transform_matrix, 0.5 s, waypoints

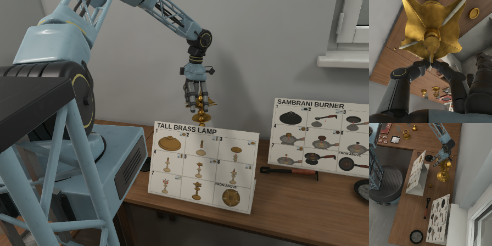R 802 -71 276, -12 18 -98, -83 -56 0, 0, tips 0 -13 176, 30 110 168, 0 11 178, -30 110 168. Camera -279 -336 805, 83 23 -50, 22 -97 -7
matrix: 0.543 -0.830 -0.123 0.802 -0.811 -0.557 0.180 -0.071 -0.218 0.002 -0.976 0.276; gripper: 0.000; thumb: 0.000 -0.013 0.176; index: 0.030 0.110 0.168; middle: 0.000 0.011 0.178; ring: -0.030 0.110 0.168

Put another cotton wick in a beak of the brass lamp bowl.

matrix: 0.544 -0.830 -0.123 0.802 -0.810 -0.558 0.180 -0.071 -0.218 0.002 -0.976 0.276; gripper: 0.002; thumb: 0.000 -0.014 0.176; middle: 0.000 0.012 0.178
